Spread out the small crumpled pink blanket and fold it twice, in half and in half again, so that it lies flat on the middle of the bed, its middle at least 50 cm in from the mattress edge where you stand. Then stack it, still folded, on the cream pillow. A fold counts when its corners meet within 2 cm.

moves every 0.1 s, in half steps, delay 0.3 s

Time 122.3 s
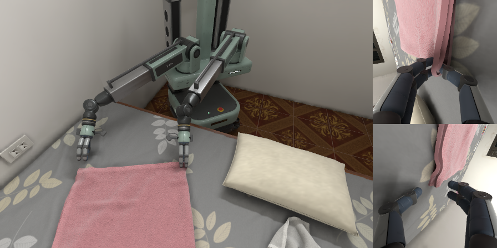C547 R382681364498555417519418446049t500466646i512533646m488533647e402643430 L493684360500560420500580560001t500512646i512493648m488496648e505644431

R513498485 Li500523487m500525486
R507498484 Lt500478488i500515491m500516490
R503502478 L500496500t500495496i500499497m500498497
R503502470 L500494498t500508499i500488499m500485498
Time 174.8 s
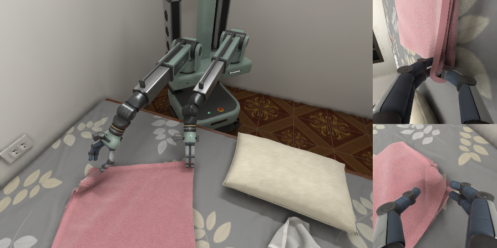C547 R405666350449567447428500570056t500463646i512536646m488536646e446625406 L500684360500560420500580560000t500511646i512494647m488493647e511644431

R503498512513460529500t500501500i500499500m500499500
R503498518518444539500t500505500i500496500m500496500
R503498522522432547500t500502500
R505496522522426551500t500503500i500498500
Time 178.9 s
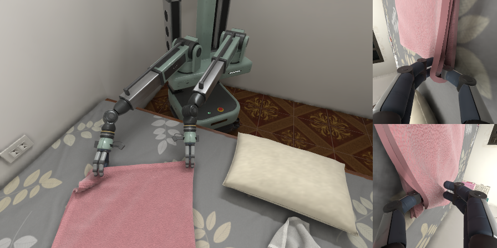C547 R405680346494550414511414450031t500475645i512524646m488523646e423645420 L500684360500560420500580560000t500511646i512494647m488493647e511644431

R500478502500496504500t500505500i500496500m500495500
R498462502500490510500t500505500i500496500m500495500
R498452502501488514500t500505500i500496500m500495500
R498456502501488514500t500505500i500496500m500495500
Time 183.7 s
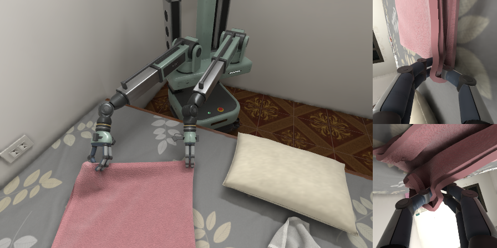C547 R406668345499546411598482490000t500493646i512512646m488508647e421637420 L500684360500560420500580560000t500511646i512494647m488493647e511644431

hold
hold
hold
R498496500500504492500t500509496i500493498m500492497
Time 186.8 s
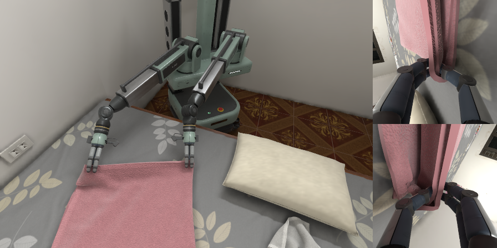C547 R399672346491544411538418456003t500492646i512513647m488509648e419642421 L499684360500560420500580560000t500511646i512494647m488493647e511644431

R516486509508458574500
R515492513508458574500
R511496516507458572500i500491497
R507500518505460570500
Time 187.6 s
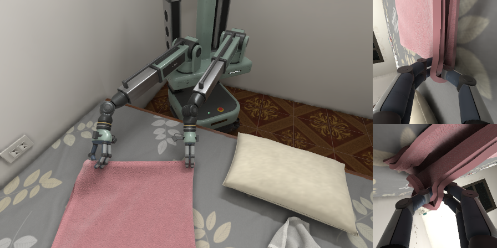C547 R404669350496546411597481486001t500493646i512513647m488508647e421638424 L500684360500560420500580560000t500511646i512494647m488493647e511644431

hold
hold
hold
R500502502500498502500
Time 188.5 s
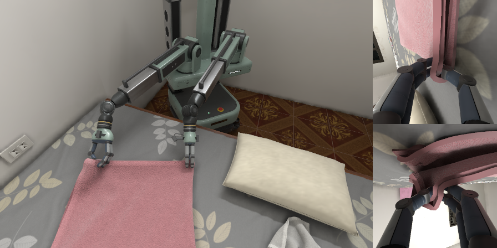C547 R404671351497547412600498496001t500493646i512514647m488508647e421639425 L500684360500560420500580560000t500511646i512494647m488493647e511644431

R494524506502504494500
R494520504502506492500
R496512504
R496508502502502498500
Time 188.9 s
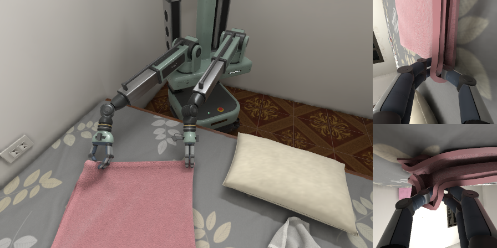C547 R403676352497547412600500497002t500493646i512515647m488508647e420643426 L500684360500560420500580560000t500511646i512494647m488493647e511644431

R498502502
hold
L506498500
hold
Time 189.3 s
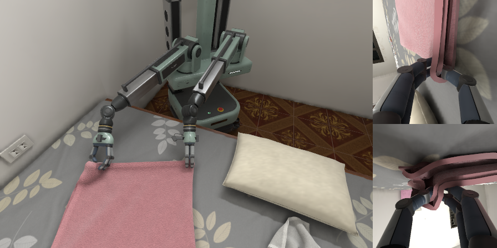C547 R402678353497548412600497495002t500493646i512515647m488508647e419645426 L500684360500560420500580560000t500511646i512494647m488493647e511644431

hold
R498490500
R498484500
R498480500
R498480500500500500500m500490496
R498484500t500504497i500494497m500496497
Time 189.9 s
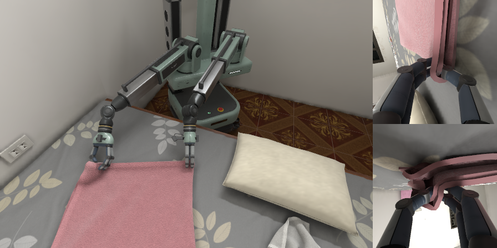C547 R402678353497548413600497495002t500493646i512515647m488508647e419645426 L500684360500560420500580560000t500511646i512494647m488493647e511644431

R496486500t500492499i500502499m500507499
R494490498498506492500t500483500i500508499m500515499
R492492494497514482500t500483500i500508499m500516500
R490494492495520472500t500485500i500507499m500512500
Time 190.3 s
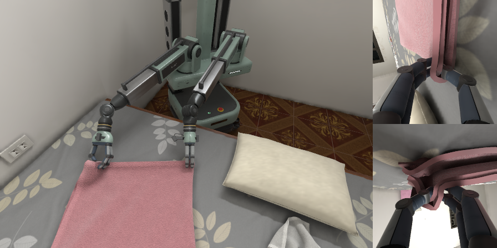C547 R402676353497548413600496495003t500492645i512516647m488509647e419642426 L500684360500560420500580560000t500511646i512494647m488493647e511644431

R492494490494524464500t500494500i500504500m500505500
R489492488492530456500t500499500i500501500
R487490487492534450500t500501500
R485492487491536446500t500504499i500497499m500497499
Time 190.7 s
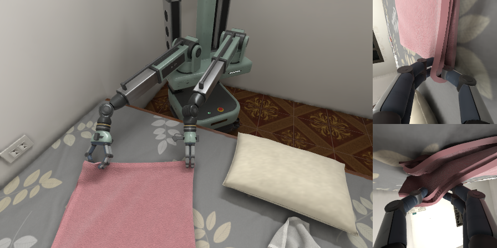C547 R400675352495547412598485487033t500474645i512524646m488524647e418642425 L500684360500560420500580560000t500511646i512494647m488493647e511644431

R483494489491536446500t500508498i500494499m500494499
R481494489489538446500t500502500i500499500m500499500
R481496489489538446500t500498501m500502501
R482496491492534450500
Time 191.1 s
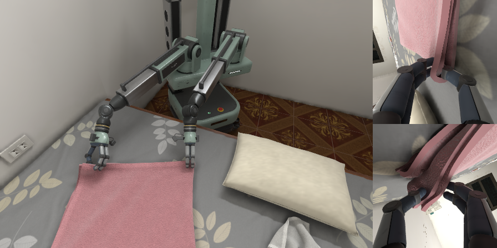C547 R398674349491545411585457470031t500475645i512524646m488523646e418643423 L500684360500560420500580560000t500511646i512494647m488493647e511644431

R484498493494530458500
R490496496495520472500
hold
hold
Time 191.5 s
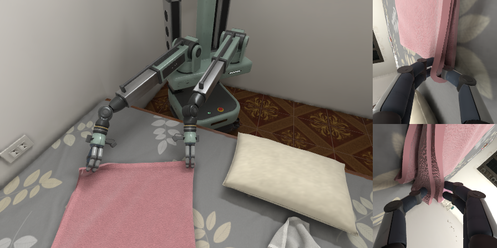C547 R394674348486544411560432457030t500476645i512523646m488523647e418643421 L500684360500560420500580560000t500511646i512494647m488493647e511644431

hold
hold
hold
R494500508500498498500t500499500i500502500m500501500
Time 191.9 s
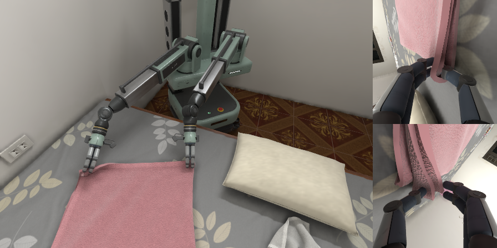C547 R393673347484543411550426455031t500475645i512523646m488524647e418643421 L500684360500560420500580560000t500511646i512494647m488493647e511644431

R487502515500498494500
R479504521498498492500
R475508523498498492500m500501500
R473510525498498492500
R473512527498498494500
R471514529498498494500
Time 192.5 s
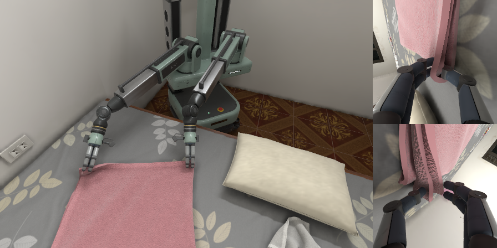C547 R392674349486544411549425455033t500474645i512525646m488524647e416644423 L500684360500560420500580560000t500511646i512494647m488493647e511644431

R471514529498498492500
R470514534500498492500
R470514536500498492500
R470512539498498492500
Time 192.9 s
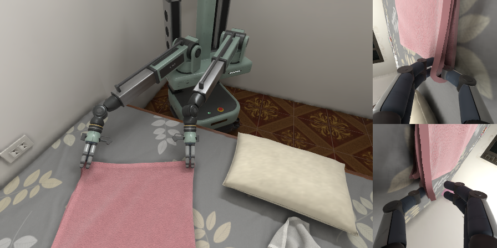C547 R387677354489543410546422457034t500474646i512525646m488525647e410646427 L500684360500560420500580560000t500511646i512494647m488493647e511644431

R474510539498498494500
R483504529
R493500514500498498500
hold
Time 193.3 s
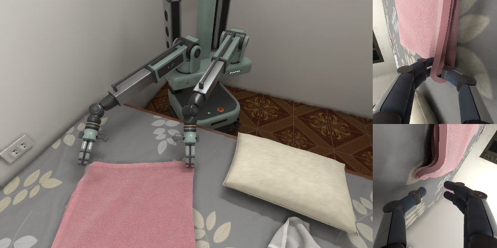C547 R381680360492542410542419459034t500474645i512525646m488525647e403649434 L500684360500560420500580560000t500511646i512494647m488493647e511644431

hold
hold
R516496505502500496500t500495500i500505500m500505500
R532494508506500492500
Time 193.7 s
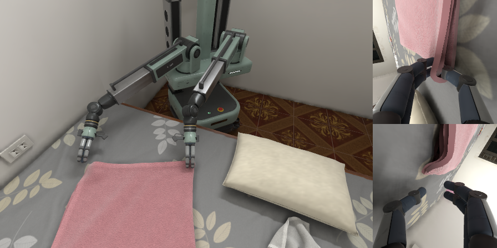C547 R379680363494542410541419459034t500474646i512525646m488525647e401650435 L500684360500560420500580560000t500511646i512494647m488493647e511644431

R549498512507498488500
R557504509507498488500t500498500
R558508503507498488500
R556510497507498488500
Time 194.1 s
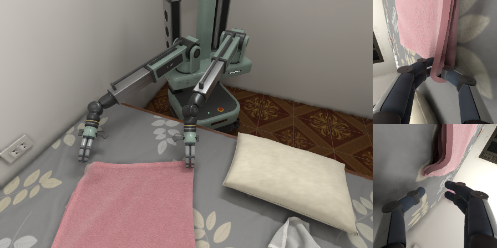C547 R382680364495544410539418458041t500470646i512529646m488529647e404648436 L500684360500560420500580560000t500511646i512494647m488493647e511644431

R546508492507498488500
R533506488505498488500
R521500489
R510498494502500496500
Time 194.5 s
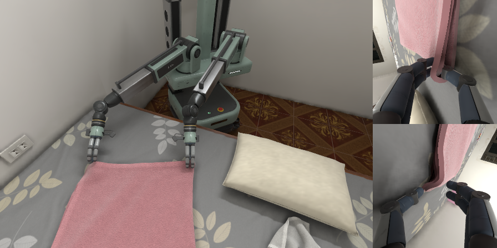C547 R392682365499548412533417455044t500469646i512530646m488530647e410648436 L500684360500560420500580560000t500511646i512494647m488493647e511644431

R504498498502500498500
hold
hold
hold
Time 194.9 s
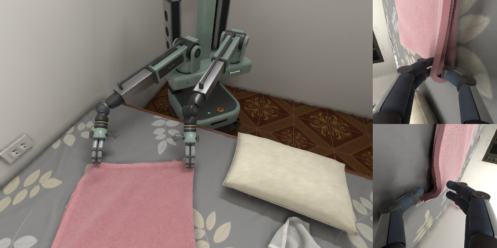C547 R395683363502550413529417453044t500469646i512530646m488530647e411648434 L500684360500560420500580560000t500511646i512494647m488493647e511644431

R502500492498502500500t500502500i500499500m500498500
R501504482498504498500t500505499i500496500m500495499
R503504472498506498500t500502500i500499500m500498500
R501502470498506498500t500505499i500496499m500496499
R495498474496508498500t500501500i500499500m500499500
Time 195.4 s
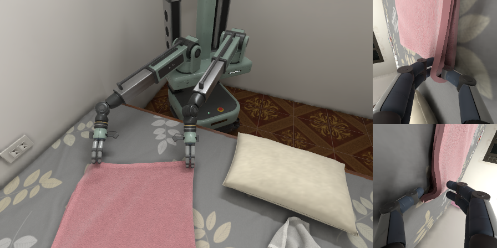C547 R396683363502550413529417453043t500469646i512530646m488530647e411648434 L500684360500560420500580560000t500511646i512494647m488493647e511644431

R487494483496508498500t500505499i500496499m500496499
R483488489496508498500t500499501i500499501m500500501
R482482493496506498500
R484476499494506498500
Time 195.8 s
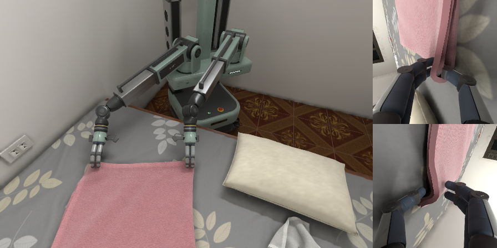C547 R395684358500549413526416453035t500474645i512527646m488526646e412649430 L500684360500560420500580560000t500511646i512494647m488493647e511644431

R490472500492506498500t500499500
R496470500490506500500
R500472498490506500500
R502478498492504500500
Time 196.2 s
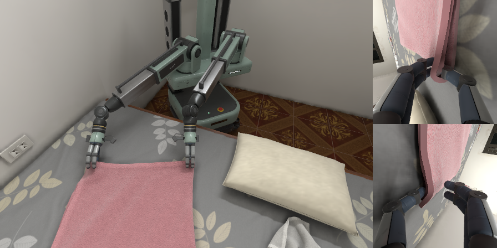C547 R392681356496546411523414455036t500473646i512526647m488526647e411648429 L500684360500560420500580560000t500511646i512494647m488493647e511644431

R502488498
hold
hold
hold
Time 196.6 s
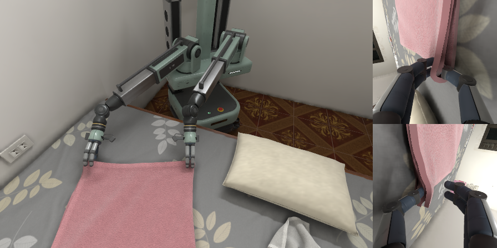C547 R391677356494542409521412458036t500473646i512526647m488526647e412647430 L500684360500560420500580560000t500511646i512494647m488493647e511644431

R502494494508500500500t500505500i500494500m500494500
R501492486516500499500
R501490480522500499500t500505500i500494500m500493500
R499492480524502499500t500505500i500494500m500493499
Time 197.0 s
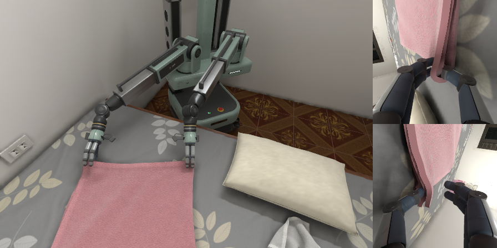C547 R392677356494541409521411459036t500473646i512526647m488526647e412647430 L500684360500560420500580560000t500511646i512494647m488493647e511644431

R499494480524502499500t500505500i500494500m500493500
R501498482524500499500t500505500i500494500m500494500
R499504486520500499500t500505500i500494500m500495500
R500508490514500499500t500505500i500494500m500494500
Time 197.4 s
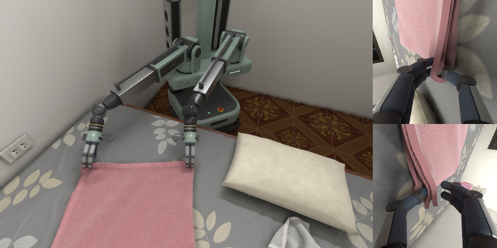C547 R391676352494553416520418446020t500480646i512518647m488517647e411641423 L500684360500560420500580560000t500511646i512494647m488493647e511644431

R500510496t500505500i500494500m500494500
R500508498t500505500i500494500m500494500
R500506502t500505500i500494500m500494500
R500504504t500506499i500494499m500493499
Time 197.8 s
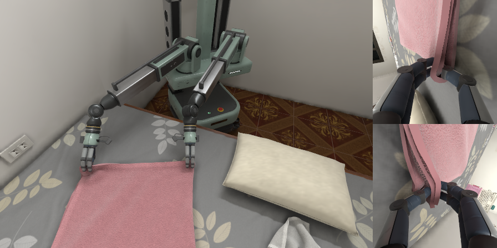C547 R391678351494561421520423439010t500485646i512512647m488512647e411638419 L500684360500560420500580560000t500511646i512494647m488493647e511644431

R500502504t500507499i500493499m500493499
R500502504t500502499i500492499m500492499
Rt500504498i500494498m500496498
Rt500509497i500493497m500492497
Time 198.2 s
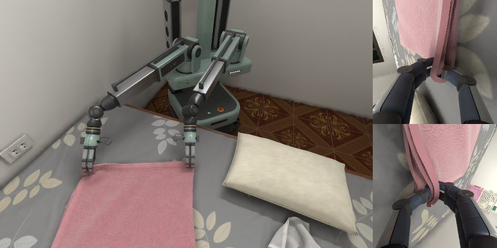C547 R391679351494561421520423439004t500487647i512508648m488508648e410639418 L500684360500560420500580560000t500511646i512494647m488493647e511644431

Rt500514495i500492496m500490496
Rt500516494i500490495m500488495
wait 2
R500496498494498502500
R502496496488494503500
R502498492476490505500
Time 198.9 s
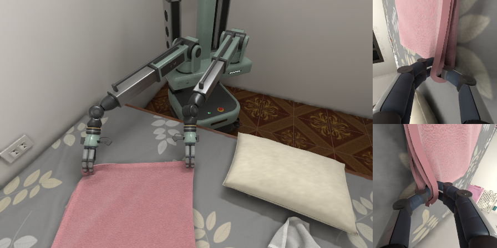C547 R391680351494561421520423439003t500487647i512506648m488507648e410639419 L500684360500560420500580560000t500511646i512494647m488493647e511644431

R501498488466488506500
R499500486460486508500
R499500484458486508500
R497498486462488508500
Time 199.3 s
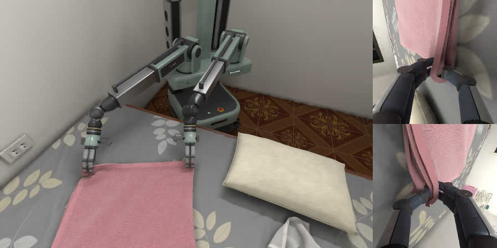C547 R391680350497552415524417449002t500487647i512507648m488507649e409644421 L500684360500560420500580560000t500511646i512494647m488493647e511644431

R498496490468490506500
R500496494480494503500
hold
R502498498
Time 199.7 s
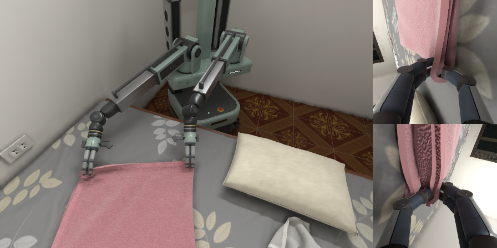C547 R391679347502532405531410470002t500488647i512507648m488507649e406654423 L500684360500560420500580560000t500511646i512494647m488493647e511644431

hold
hold
R502494500t500511495i500492496m500491495
R504492498502502500500t500499498i500504498m500504497
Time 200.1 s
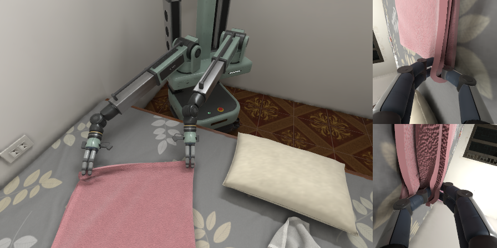C547 R391679346503528404531408475002t500488647i512507648m488507649e406656423 L500684360500560420500580560000t500511646i512494647m488493647e511644431

R502490496504504500500t500486499i500517499m500517498
R500490494506508498500t500481500i500520499m500520499
R496492492508510498500t500480500i500520499m500520499
R494496490510510498500t500490500i500511500m500511500
R489498488510512496500i500505500
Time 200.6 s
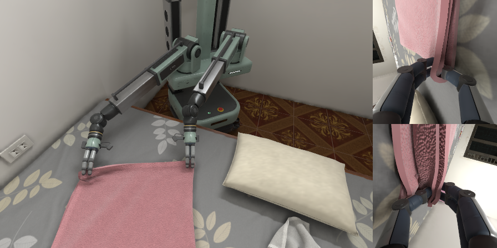C547 R391679346502529404531409473016t500482645i512515647m488515647e407655423 L500684360500560420500580560000t500511646i512494647m488493647e511644431

R487500489512514495500
R485500487514516495500
R483502485514516495500t500501500
R483502481514516495500
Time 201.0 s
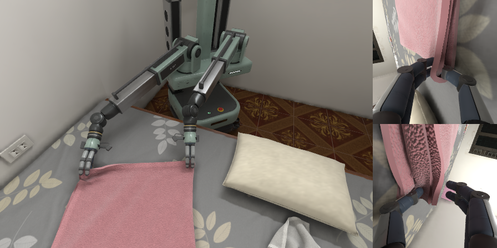C547 R390679344496534406527410466044t500468646i512530647m488530647e408652420 L500684360500560420500580560000t500511646i512494647m488493647e511644431

R483500481514516495500
R487498479512514495500
R491496478508510498500
R493496480504506498500
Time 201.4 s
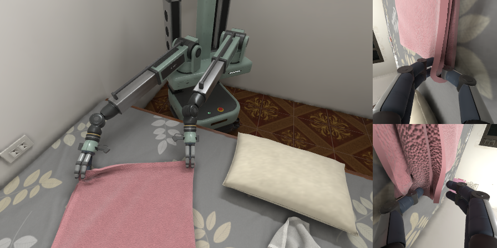C547 R387680342490541409521412457044t500469646i512530647m488530647e409650417 L500684360500560420500580560000t500511646i512494647m488493647e511644431

R495494484
R498496490
hold
hold
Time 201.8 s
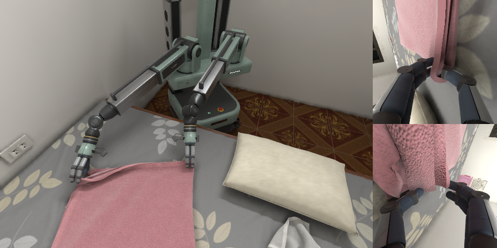C547 R385680339485547413516414451043t500469646i512530647m488530647e409647412 L500684360500560420500580560000t500511646i512494647m488493647e511644431

Rt500499500
hold
R500496500
hold
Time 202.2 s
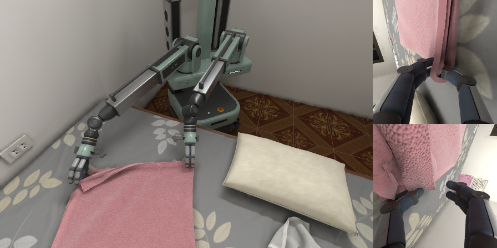C547 R384679337485547413516414451043t500469646i512530647m488530647e409647410 L500684360500560420500580560000t500511646i512494647m488493647e511644431

hold
R492494504500502498500t500498500i500502500m500502500
R482492507500504496500t500496500i500503500m500503500
R467486514498506490500t500496500
R455482518497510484500t500495500i500506500m500506500
R455478524494518468500t500495500i500506500m500506500
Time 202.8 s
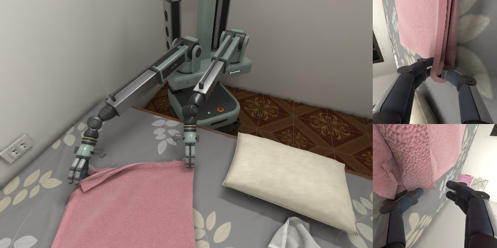C547 R384679337485547413515414451044t500468645i512530647m488530647e408647410 L500684360500560420500580560000t500511646i512494647m488493647e511644431

R461476528492526450500
R467474532489534434500
R476474533486540425500
R478472533486542421500
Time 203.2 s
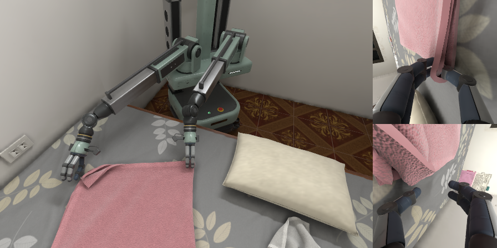C547 R377677340484547413504412452055t500463645i512535647m488535647e403645412 L500684360500560420500580560000t500511646i512494647m488493647e511644431

R482472533486544421500t500498500i500503500m500503500
R485474529486544421500
R489480523486544419500t500498500i500502500
R498490508486544419500
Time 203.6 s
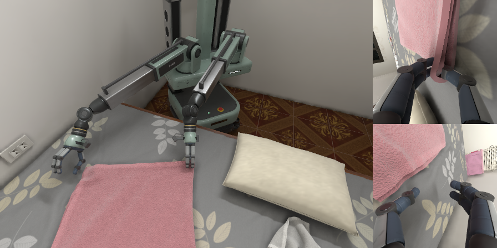C547 R372673346485547413458417463059t500461645i512537647m488537647e398641417 L500684360500560420500580560000t500511646i512494647m488493647e511644431

R510498496486546419500
R519506483488546420500
R525510479488546420500
R525510477488546418500
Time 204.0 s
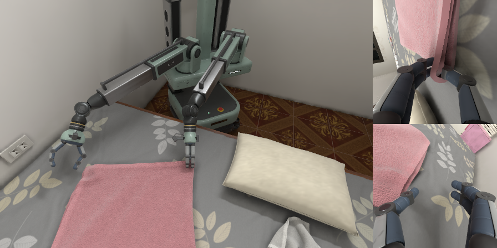C547 R370670350485548413414451488063t500459645i512540647m488540647e397638420 L500684360500560420500580560000t500511646i512494647m488493647e511644431

R527510475488546418500
R525510475488546418500
R523508477488542424500
R517506483491532442500
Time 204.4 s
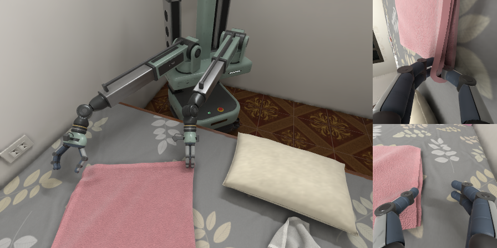C547 R374672346484549414401497516063t500459645i512540647m488540647e401639417 L500684360500560420500580560000t500511646i512494647m488493647e511644431

R514502489494520466500
hold
R504498498
hold
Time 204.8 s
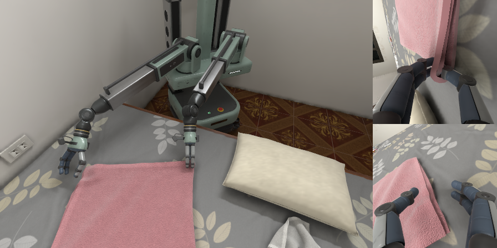C547 R377674343485550415413535536064t500459645i512540647m488540647e402640414 L500684360500560420500580560000t500511646i512494647m488493647e511644431

hold
R502504498496502494500t500505500i500495500m500495500
R502512496493504486500
R502526492485508473500t500505500i500495500m500495500
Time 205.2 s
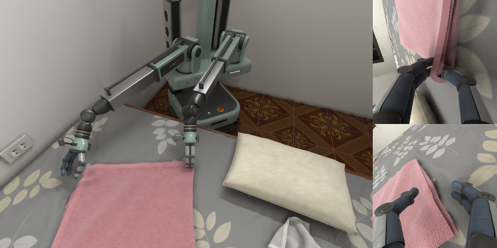C547 R378674342485550415417540539064t500459645i512540647m488540647e403641413 L500684360500560420500580560000t500511646i512494647m488493647e511644431

R502534490480510463500t500505500i500495500m500495500
R504538490476514463500t500501500i500499500m500499500
R504532490478514469500t500505499i500496499m500496499
R504520494485512481500t500502500i500497500m500497500
